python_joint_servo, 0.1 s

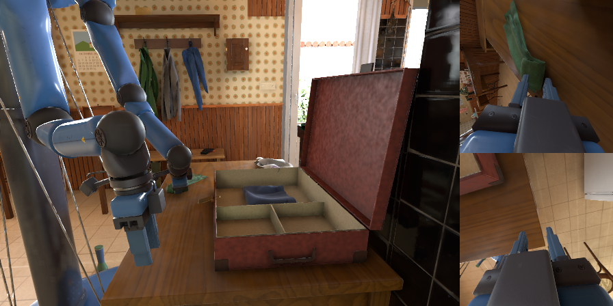R joints 41 2 96 3 -95 -37, 382 -461 99, 9 -1 -100, -5 -100 0, 40. L joints -47 28 35 -22 -104 63, 365 30 34, -17 70 -70, 16 -68 -72, 32. Torso joints 746. Base. Camera 518 -887 388, 5 97 -24, 100 -6 -2
right.servo_j([0.715, 0.043, 1.684, 0.056, -1.653, -0.654])
right.gripper.move(0.040)
left.servo_j([-0.814, 0.492, 0.604, -0.377, -1.808, 1.095])
left.gripper.move(0.032)
torso.move(0.746)
base.move(0.000, 0.000, 0.000)

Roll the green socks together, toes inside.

right.servo_j([0.715, 0.042, 1.685, 0.056, -1.654, -0.654])
left.servo_j([-0.813, 0.500, 0.576, -0.376, -1.790, 1.102])
